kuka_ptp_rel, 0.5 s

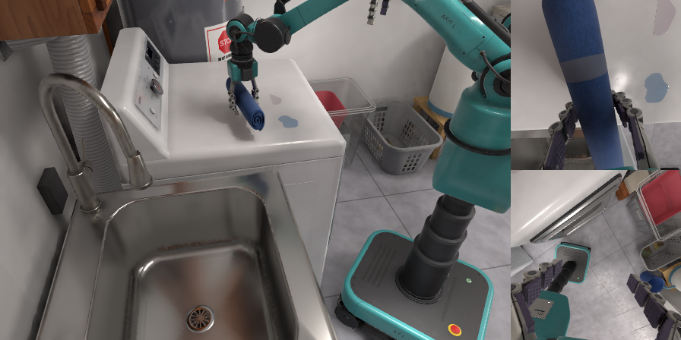R joints 9 11 121 0 90 -9, 479 -251 1198, 0 0 -100, 0 -100 0, 116. L joints 10 57 124 0 90 -44, 691 288 1029, 0 0 -100, -56 -83 0, 54. Torso joints 330. Camera 63 1105 1631, 45 -62 -65, -82 -57 -2

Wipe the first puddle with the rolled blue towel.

R: PTP_REL {A1 -0.01, A2 0.07, A3 0.01, A4 0.00, A5 0.02, A6 0.01}
L: PTP_REL {A1 -3.04, A2 -4.21, A3 7.54, A4 -0.04, A5 -0.04, A6 -4.33}
L: GRIP(46.5)
